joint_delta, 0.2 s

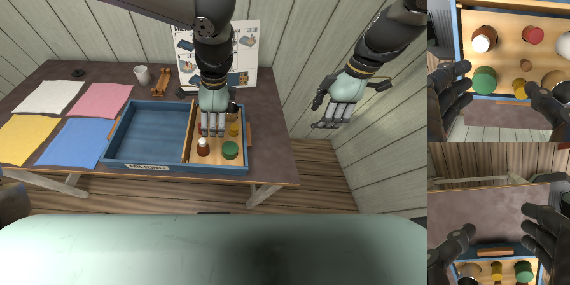R joints 145 55 -132 119 -82 28 -32, 443 -331 1012, 0 0 -100, -100 6 0, 56, tips 0 -38 145, 23 35 147, 0 36 147, -23 36 146. L joints 131 11 -111 112 -63 32 9, 426 -3 996, 0 0 -100, 100 -6 0, 64, tips 0 41 145, 23 -41 147, 0 -41 146, -23 -41 147. Torso joints 655. Base. Head 0 58. Camera 123 -2 1367, 53 0 -85, 0 -100 0

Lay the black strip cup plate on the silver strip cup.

R501501500501499500499500t500500500m500500500r500500500 L506550463497489500431494t500496500i500503500m500503500r500503500 B500500500
